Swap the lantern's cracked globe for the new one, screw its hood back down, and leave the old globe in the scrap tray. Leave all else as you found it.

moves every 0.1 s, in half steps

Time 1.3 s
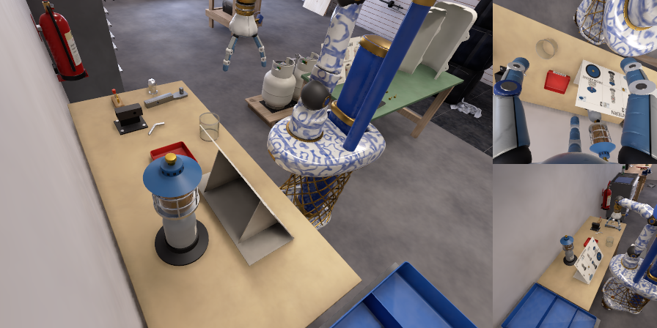C545 R508602477499600500541500409142t500418647i571541647m429541647e588544486

hold
E495510
E482535
E466565
E456585
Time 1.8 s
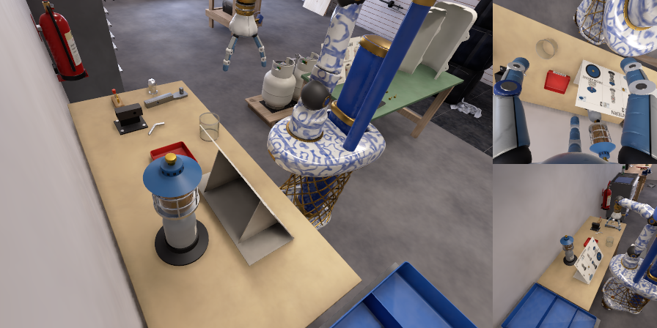C545 R508602477499600500541500409142t500418647i571541647m429541647e588544486

E457584
E469560
hold
hold
hold
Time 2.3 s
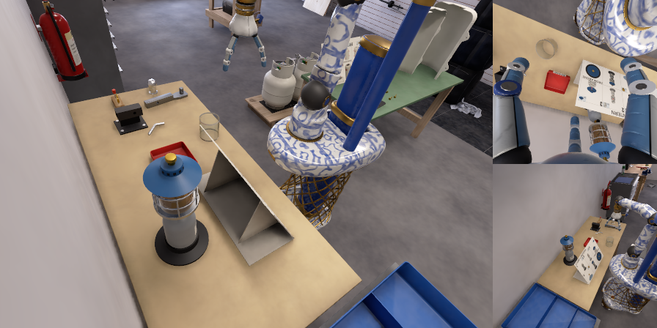C545 R508602477499600500541500409142t500418647i571541647m429541647e588544486

hold
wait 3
R500492500e500492500
R500478500e500478500
R500462500e500464500
R500450500e500458500
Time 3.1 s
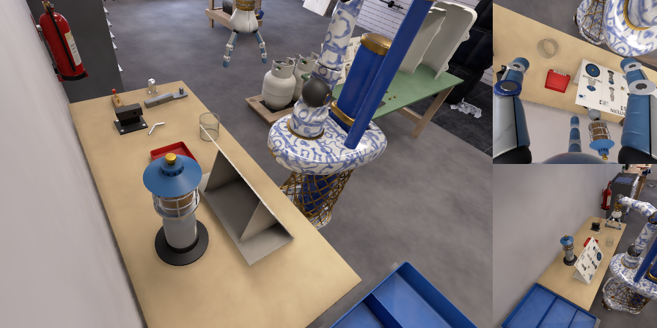C545 R508597477499600500541500409142t500418647i571541647m429541647e588540486

R500448500e498458499
R500456500e500460500
R500462500e500460500
R500472500e500460500
Re500474500
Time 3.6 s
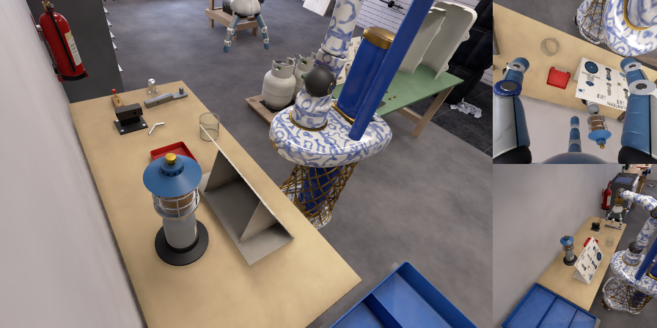C545 R508586477499600500541500409142t500418647i571541647m429541647e588529486

hold
hold
hold
hold
B501501500
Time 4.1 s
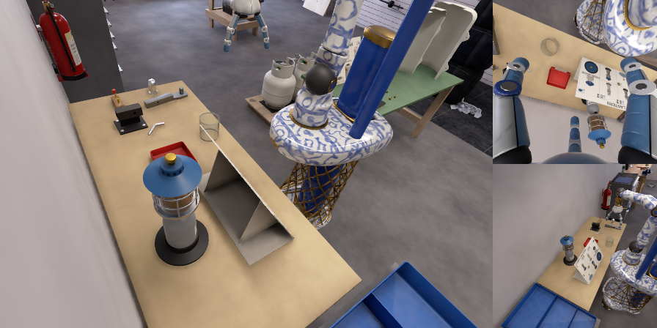C545 R508585477499600500541500409142t500418647i571541647m429541647e588528486

B505508500
B513519500
B522531499
B528539499
B532545500
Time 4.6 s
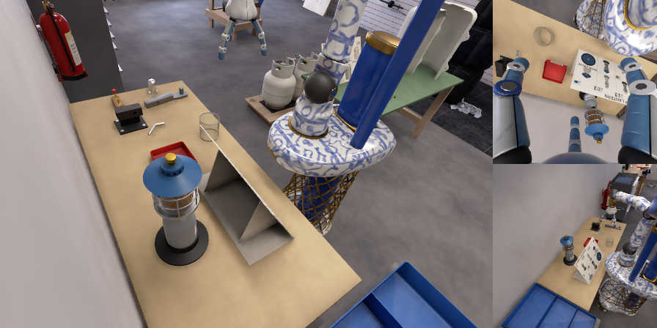C545 R504585463499600500540500409142t500418647i571541647m429541647e585528472

B533546500
B530543499
B526537499
R502498505 B519527500
B510515500
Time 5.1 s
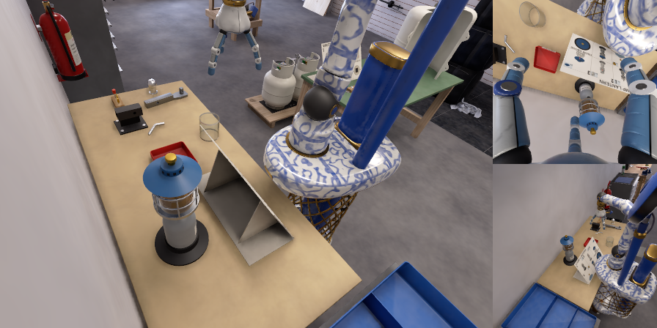C545 R499585436500600500540501409142t500418647i571541647m429541647e580528447

hold
hold
hold
hold
hold
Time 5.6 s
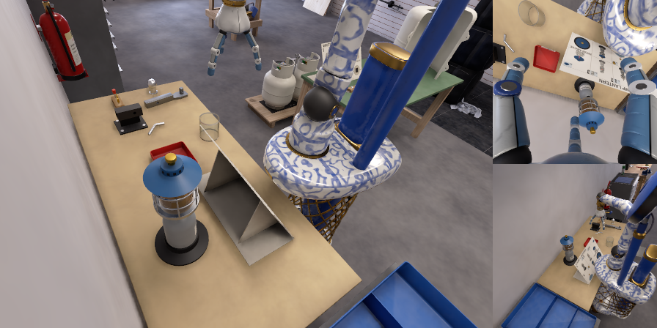C545 R499585436499600500540500408142t500418647i571541647m429541647e580528445

hold
hold
hold
E493490
E477467
E459441
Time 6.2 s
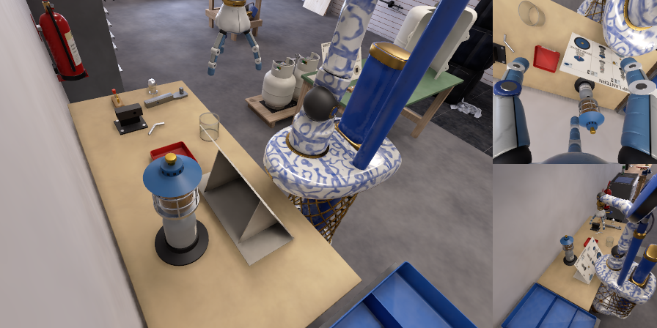C545 R499585437499600500540500408142t500418647i571541647m429541647e580528446

E450428
E457437
hold
hold
hold
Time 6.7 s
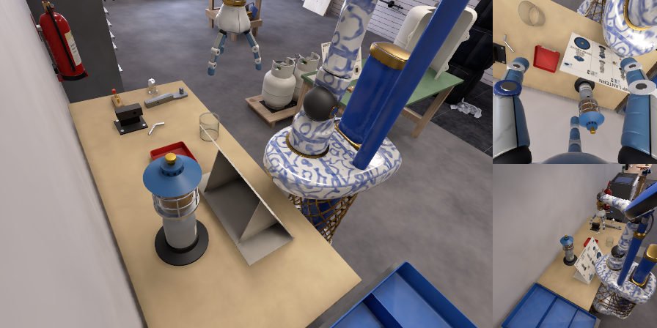C545 R499585437499600500540500408142t500418647i571541647m429541647e580528446

hold
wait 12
R498500493t500505500i496498500m504498500
R494500486t500510500i491495500m509495500
R489500478t500512500i490494500m510494500
R489500474t500510500i491495500m509495500
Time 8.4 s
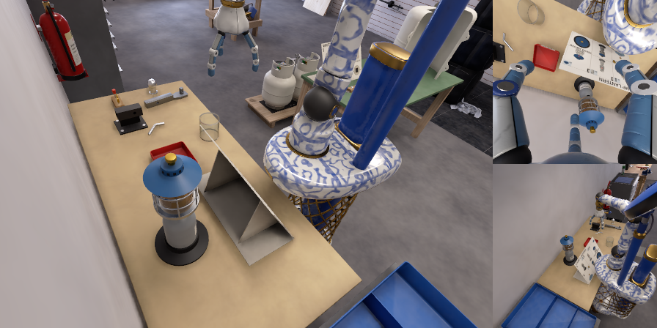C545 R498585434500600500540500409129t500427647i563536647m437536647e579527444

R486502467t500507500i491495500m509495500
R483504462t500505500i491495500m509495500
R479504455t500505500i491495500m509495500
R479502449t500506500i491495500m509495500
R477502442t500507500i491494500m509494500
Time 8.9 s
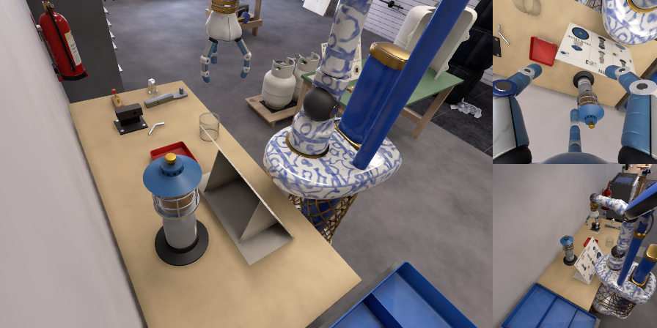C545 R493586423500600500540500408103t500437647i550529647m450529647e573527439

R474502437t500508500i491494500m509494500
R473502434t500508500i490494500m510494500
R472502436t500508500i490494500m510494500
R474502437t500508500i490494500m510494500
R475502439t500508500i495498500m505498500
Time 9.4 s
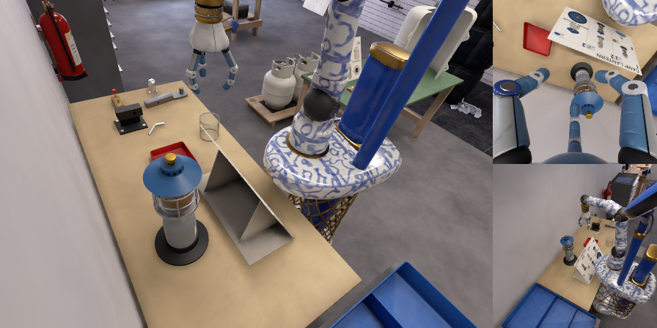C545 R487587407500600501540501408076t500448647i537521647m463521647e564527429

R475502439t500510500i495498500m505498500
R471502438t500512500
R472502436t500504499i492495498m508495498
R474502437t500514496i479488492m521488492
R477502440t500503499i497498499m503498499
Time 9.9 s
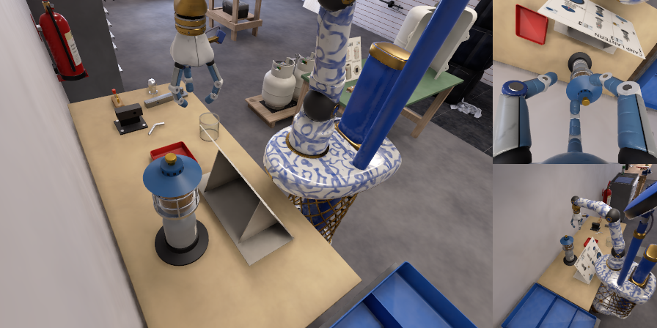C545 R479587389500600501540501408048t500462646i525515645m475515645e554530418

R475502439t500502501i506503502m494503502
R473502439
R472502436t500498501i507504502m493504502
R472502436
R473504439
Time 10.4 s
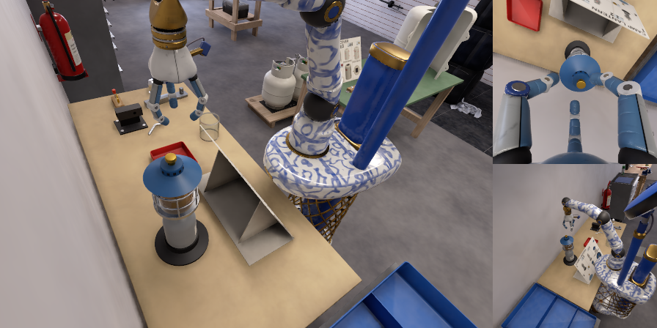C545 R472588372500600501540501409055t500464647i531518647m469518647e544536407

R476514444
R481524449
R487530463
R493534479
R496530491
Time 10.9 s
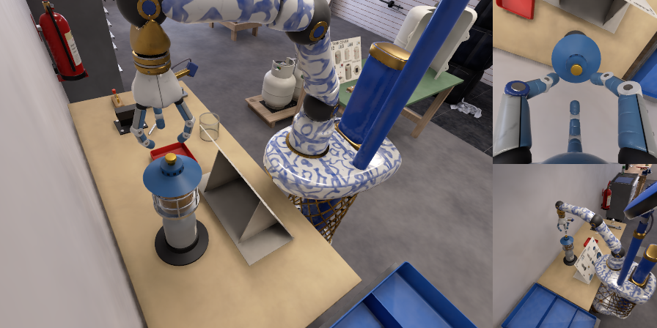C545 R468594360500600500540501409056t500464647i531518647m469518647e538542399

R499522498
R498518499
R500514500
R500514500
R500514500
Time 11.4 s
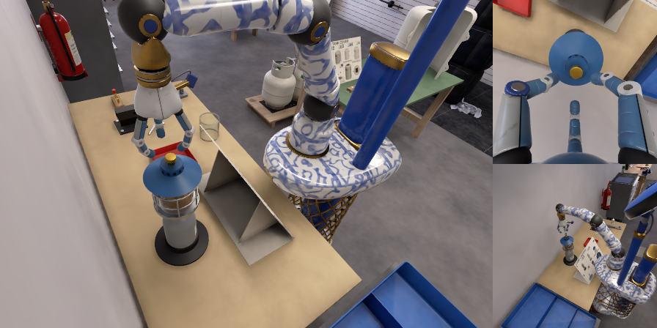C545 R467599359500600500540500408056t500464647i531518647m469518647e538542399

R500512500
R502512501
hold
R499502502
hold
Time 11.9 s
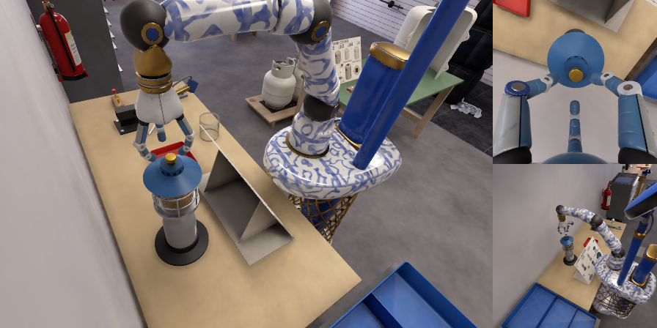C545 R467602360499600500540500409056t500464647i531518647m469518647e538542399

hold
R504506501t500503500i497498500m503498500
R508514502t500505500i495497500m505497500e509496496
R507520504t500505500e511496497
R506524502500498500500t500505500i495497500m505497500
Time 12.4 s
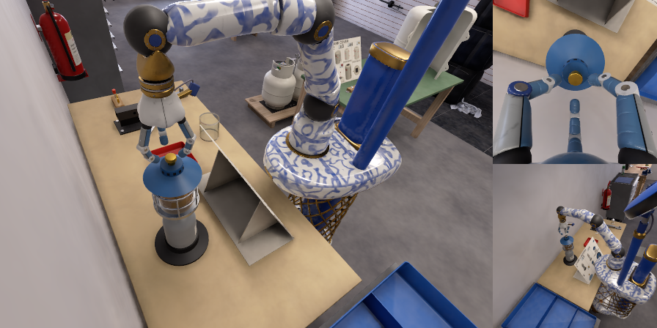C545 R468605360500600500540500408047t500468647i527516647m473516647e540541399

R502526501t500505500i495497500m505497500
R502524501t500501499i498499499m502499499
R500518500t500509497i488493495m512493495
R500512500t500502500i499499500m501500500
R500510500t500506498i492495497m508495497
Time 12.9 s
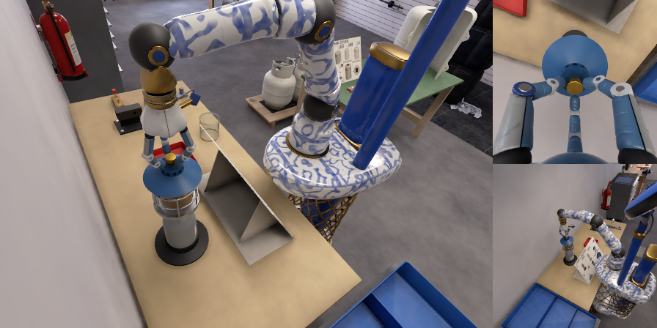C545 R469610360500600500541500409028t500476645i519511645m482510644e540541399

R500508500t500511496i485491493m515492493
Rt500498501i503502501m497502501
Ri506504503
Rt500494503i507504503m489506504
Rt500497501m494503502
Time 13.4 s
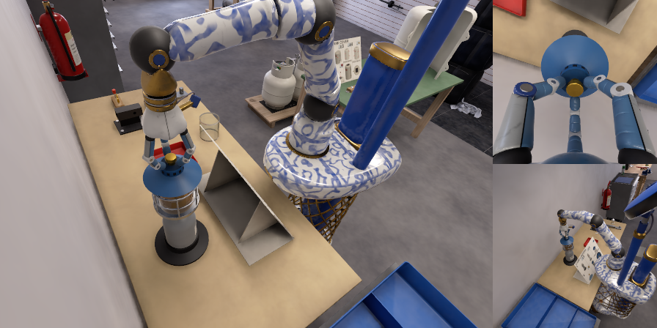C545 R469611360500600500541500409034t500474646i522513647m479512646e540541398

Rt500502500i498499500m501499501
Rt500506500i495497500m504498500
R500500500
Rt500505500i495497500m505497500
Rt500501500i495497500m504497500
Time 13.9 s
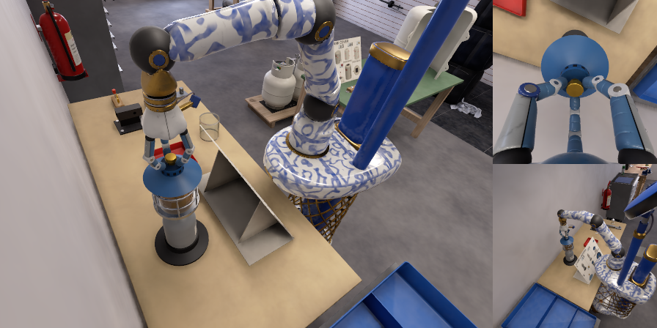C545 R469611360499600500541500409028t500478647i519511647m481511647e540541398

Ri499499499m504497500
Rm505497500
Rm505498500
Rm505498500
Rt500502499i498499499m502499499
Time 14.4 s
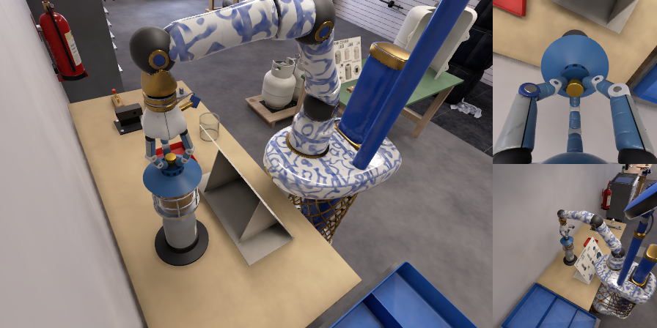C545 R469612360499600500541500409024t500478647i519511647m486508647e540541398

Rt500506498i493496498m506497497
Rt500509496i489494495m510495494
Rt500510496i488493494m511493493
hold
hold
Rm510494494
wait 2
R502498501500494500500
R502498501500482500500
R500496500500472500500
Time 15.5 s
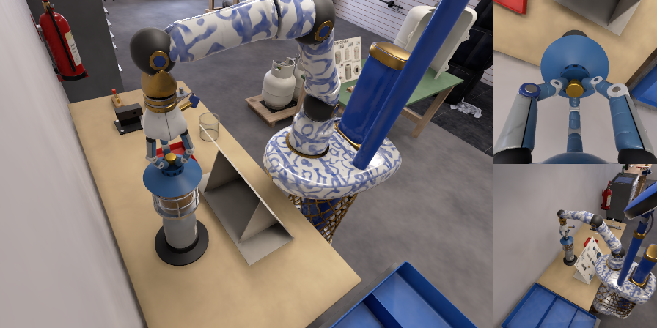C545 R469612360499600500546500411021t500480646i517511646m487507646e540541399

R500496500500468500500
R499496502500468500500
R499496502500468500500
R499496502500470500500
R499498502500470500500
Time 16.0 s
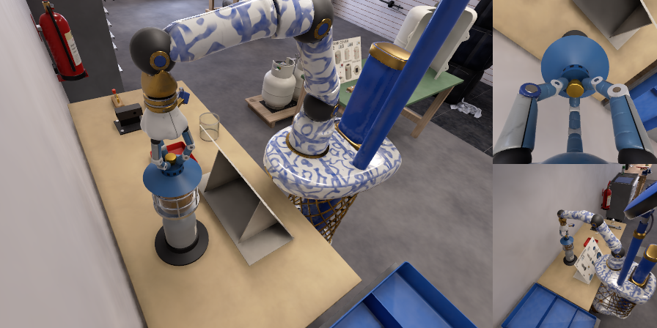C545 R469612360500600500570500429021t500480646i517511646m487507646e539541400

R499498502500470500500
R500496500500468500500
R500496500500468500500i490491495m512495494
R499496502500470500500
R499498502500470500500
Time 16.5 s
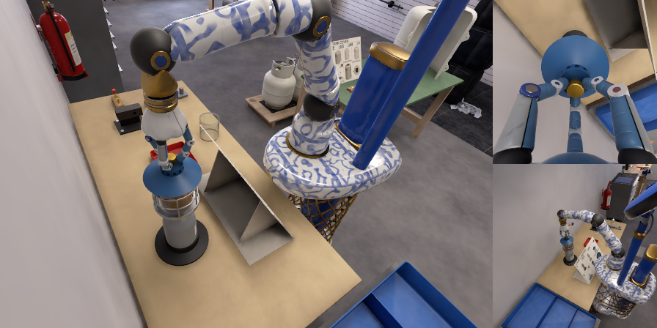C545 R469612360500600500588500452021t500480646i517511647m487508646e538541401

R499498502500470500500
R502496501500470500500
R502496501500468500500
R499498502498468499500
R501498502498470499500
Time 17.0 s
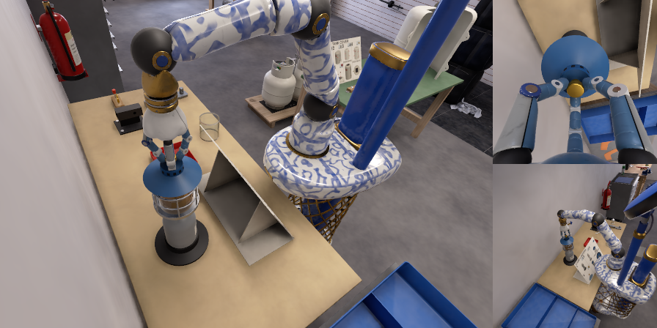C545 R469612360500600500598500479021t500481646i518511647m488508646e538541403

R501496502500476500500
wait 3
R499500502t500504498i494495497m506497497
Rt500501500i499500500m501500500
Rt500499500i501500500m499500500
R500498500t500498500i502501500m499501500
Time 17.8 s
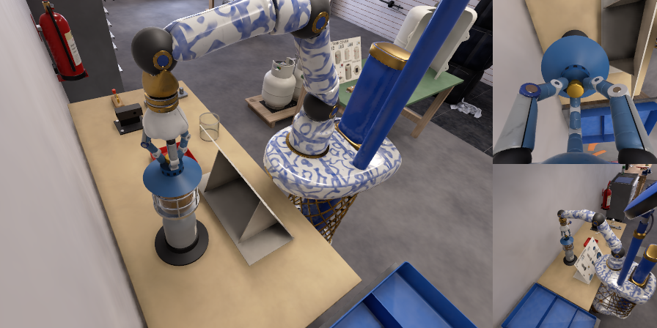C545 R469612360500600500599500490024t500479647i519512647m486509647e538540403

Rt500498500i502501500m498501500
Rt500497500i503501500
Rm498501500
Rt500499500i501500500m496502500
Rm495502500
Ri500499500
hold
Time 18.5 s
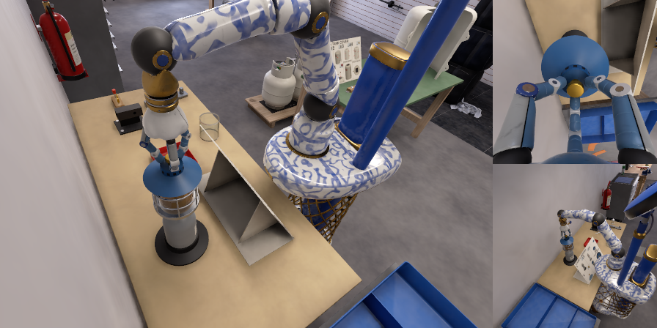C545 R469612360500600500599500490031t500476647i521513647m480511647e538540403

Rt500499500
hold
hold
R499500502500514500500
R499500502500538500500
R499500502500556500500
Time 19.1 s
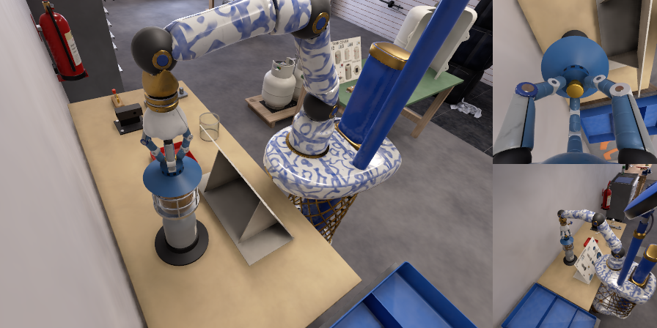C545 R469612360500600500596500472032t500476647i521512647m480512647e538540403

R499500502500562500500
R499500502500562500500
R499500502500562500500
R501500502500562500500
R502500501500562500500
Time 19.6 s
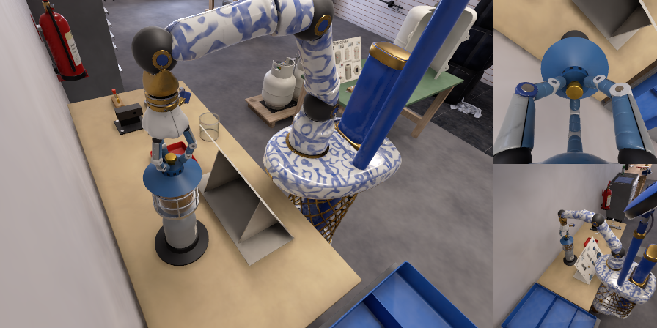C545 R469612361499600500564500423032t500476647i521512647m480512647e539540401

R500498500500560500500
R500498500500560500500
R499500502500562500500
R499500502500562500500
R500500500500562500500
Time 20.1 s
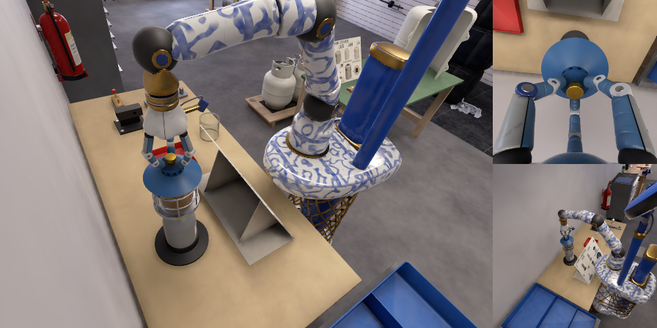C545 R469612361499600500512500401032t500476647i521512647m480512647e540541400

R500500500500562500500
R500500500500562500500
R500500500500560500500
R498500499500560500500
R498498499500562500500
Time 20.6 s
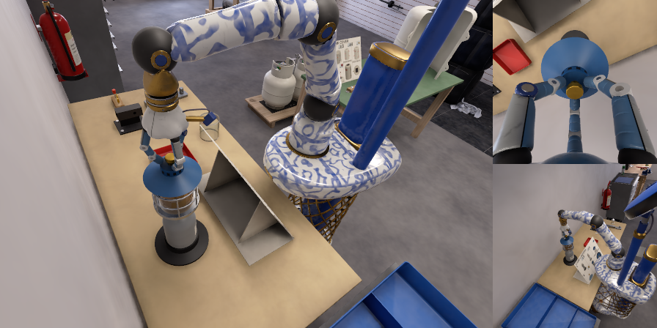C545 R469612361499600501455500410032t500476647i521512647m480512647e541541398

R500498500500562500500
R499500502500562500500
R499500502500562500500
R500500500498562499500
R502500501500562500500
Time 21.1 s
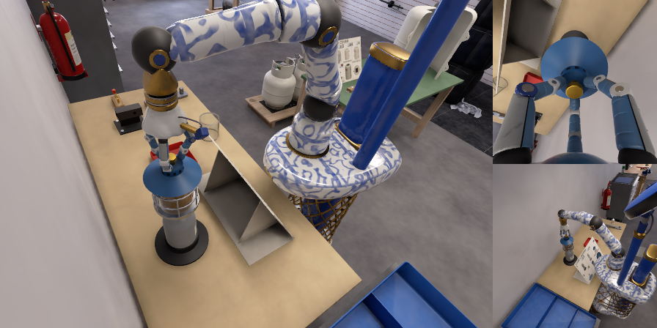C545 R469612361500600500413500450032t500476647i521512647m479512647e542542396

R502500501500562500500
R501500498500560500500
R500500500500560500500
R500498500500562500500
R500498500500548500500
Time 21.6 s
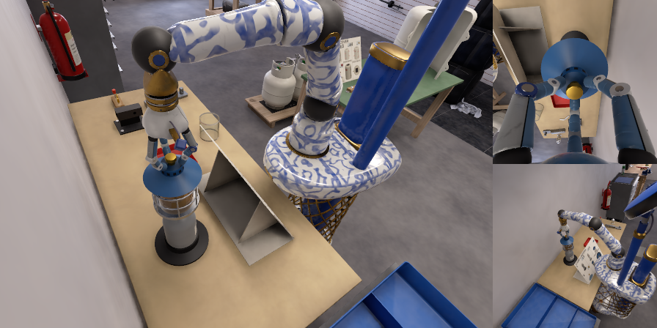C545 R469612360500600501400500505032t500476647i521512647m479512647e543543393

R500500500500522500500
hold
hold
R500500500500500500500
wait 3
Rt500505500i495497500m505497500
hold
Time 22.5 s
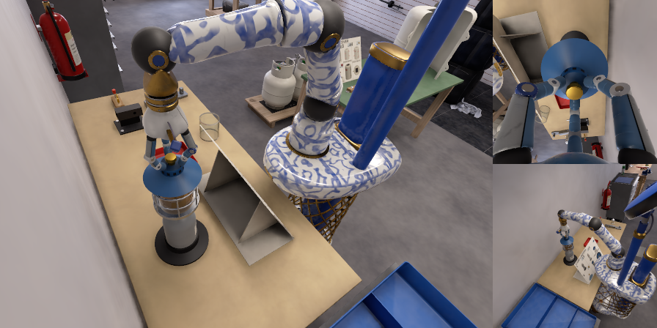C545 R469612360500600501401500510031t500476647i521512647m480511647e543543393

Rt500505500i495497500m505497500
Rt500505500i495497499m501499499
Rt500501500i495497500
Rt500502499i497498498m504498498
Rt500505497i493496496m509495496
R499498502t500507497i492495495m511494496
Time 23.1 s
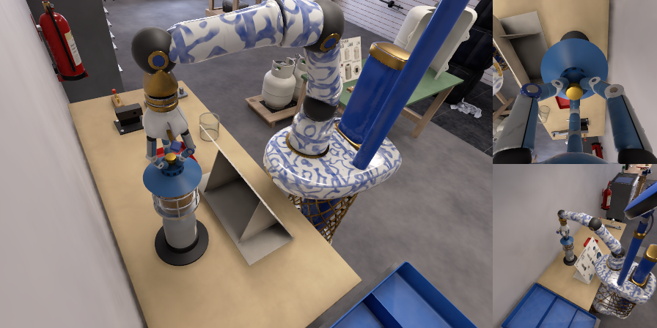C545 R469612360500600501401500510022t500481647i515509647m483510647e543543393

hold
hold
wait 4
R500498500500484500500
R500498500500454500500
R500498500500434500500
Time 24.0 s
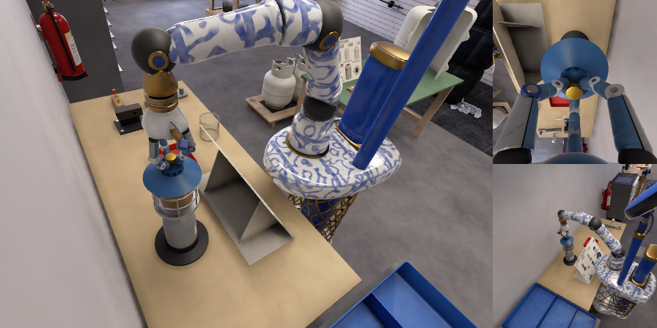C545 R469612360500600501401500488020t500481647i515508646m484508647e543543394

R500496500500426500500
R500496500500426500500t500508497i491495496m511495495
R499498502498426499500t500509496i490494495m512494494
R499498502498426499500i489494495m513494494
R500496500500426500500i489494494
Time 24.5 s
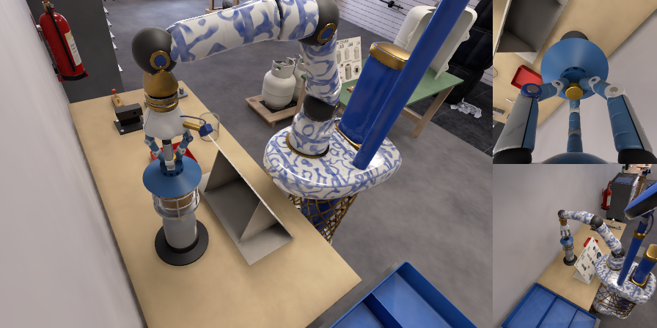C545 R469612360500600500431500427020t500481646i515508646m485508647e541541397

R500496500500426500500m512494494
R500496500500426500500
R499496502500428500500
R499496502500428500500
R499496502500426500500
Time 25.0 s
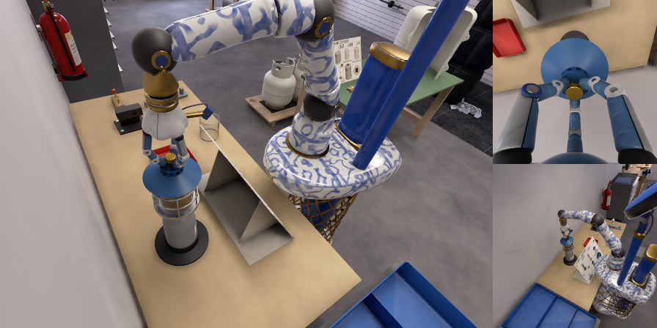C545 R469612361500600500493500400019t500481646i515508646m485509647e540541400

R502496501500426500500
R502496501500426500500
R499496502500426500500
R499496502500426500500
R500496500500428500500
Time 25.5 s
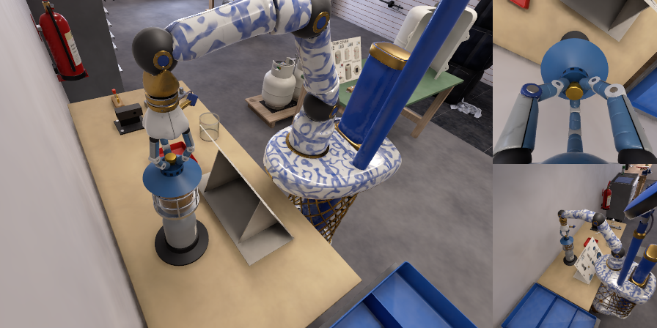C545 R469612361499600500559500419019t500482646i515508646m485509647e538540403

R500496500500428500500
R500496500500426500500
R500496500500426500500
R499496502500426500500
R500496500498426499500
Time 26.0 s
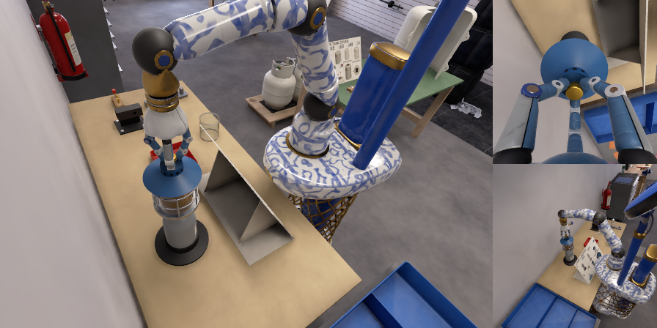C545 R469612361500600500597500475019t500482646i515508646m485509647e536540406

R500496500500426500500
R502496501500444500500
R502496501500474500500
Rt500507497i490495495m509494495
Rt500505498i492496496m508495496
R500494500500500500500
hold
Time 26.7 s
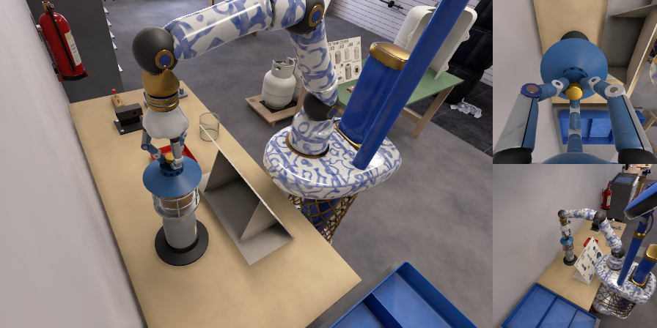C545 R469612361500600500600500507020t500481646i515508646m484509647e535540407

R500496500
R500498500t500507497i490495495m509494495
Rt500508497i489495495m510494495
R500496500t500508496i488494494m511493494
hold
R502494501
hold
R500500500
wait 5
Rt500506498i491495495m509494496
hold
hold
R502498501t500506498i493496497m508496497
hold
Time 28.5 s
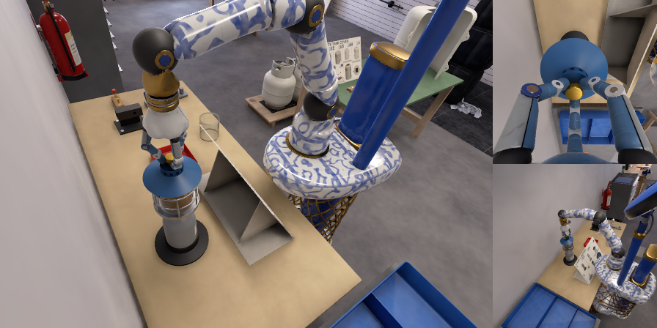C545 R469612361500600500600500507019t500481646i515508646m485508647e535540407

Rm508496496
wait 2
R501498498
hold
Ri492496496m509495496
Rt500507497i490495495m510494495
Rt500508496m511494494
Ri489495494
R500500500t500506497i492496496m509495496
Rt500502499i497499499m503498499
Rt500499500i501500500m499500500
Rt500499500i501501500m498501500
Rt500498500i502501500m498501500
Rt500498500i502501500m498501500
Rt500495500i505503500m495503500
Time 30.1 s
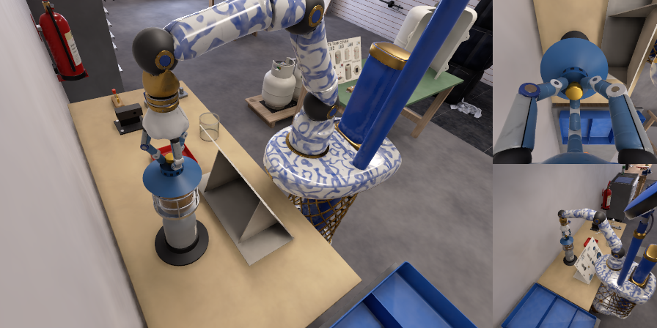C545 R469612361500600500600500507024t500479646i517509646m483510646e535540407

Ri505504500m495503500
hold
Ri502502500m498501500
Rt500501500i500501500
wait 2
R500498500t500502499i497498499m503499499
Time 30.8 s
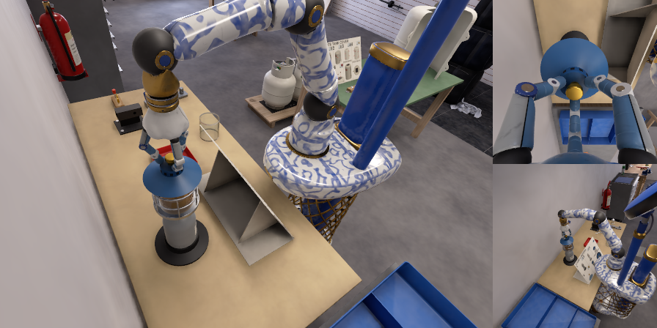C545 R469612361500600500600500507033t500475646i521513646m479512646e535540407

R502496501t500505498i493496497m507496497
R502496501t500505498i493496497
Rt500499501i502501501m498501501
Rt500497501
Rt500497502i505503503m495503503
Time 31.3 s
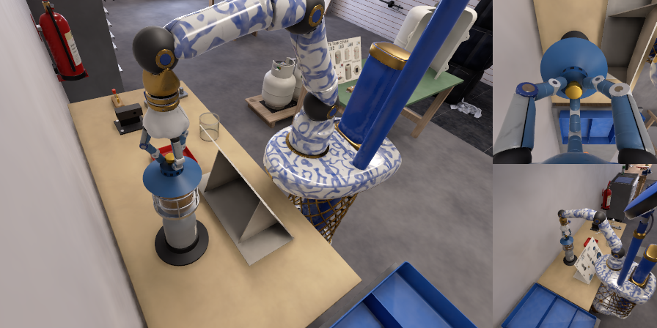C545 R469612361500600500600500507029t500477646i519511646m481511646e535540407

Ri502501501m498501501
R500500500500504500500
R498500499500526500500t500501500
R498500499500550500500
R498498499500560500500
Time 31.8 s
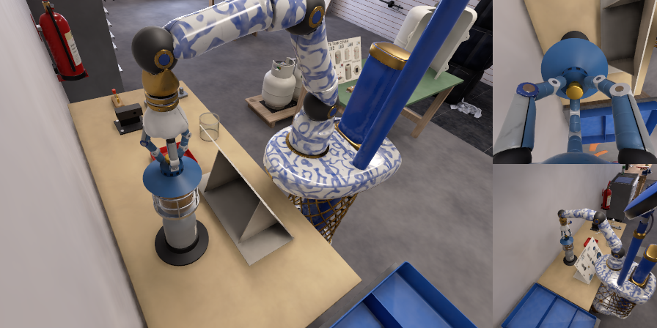C545 R469612361500600500598500482032t500476647i521512647m479512647e536540407

R500498500500562500500
R499500502500562500500
R499500502500562500500
R500500500500562500500
R500500500500560500500
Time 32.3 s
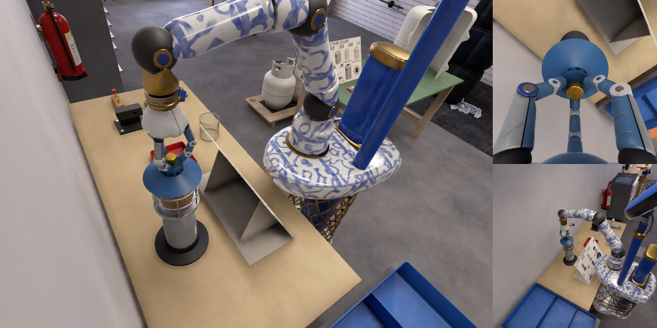C545 R469612361499600500573500431032t500476647i521512647m479512647e537540405

R500500500500560500500
R500500500500562500500
R500500500500562500500
R500498500500562500500
R500498500500562500500
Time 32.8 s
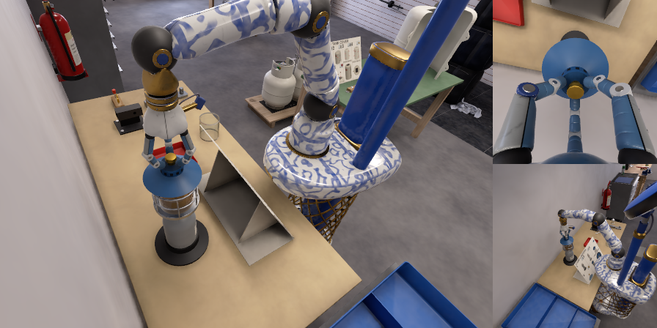C545 R469611361499600500523500403032t500476647i521512647m479512647e538540403

R500500500500562500500
R500500500500562500500
R500500500500560500500
R500500500500560500500
R502500501500562500500
